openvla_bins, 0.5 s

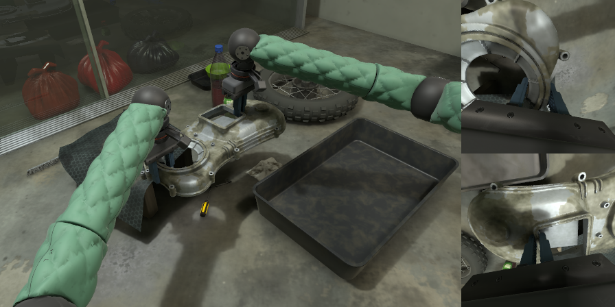R 26 -128 1052, -5 73 68, -69 46 -56, 8. L -178 53 927, 1 79 62, -68 46 -57, 38. Camera 870, -3 -78 -63

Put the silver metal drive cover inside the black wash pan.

196 130 128 128 128 128 0 196 129 128 128 128 128 1
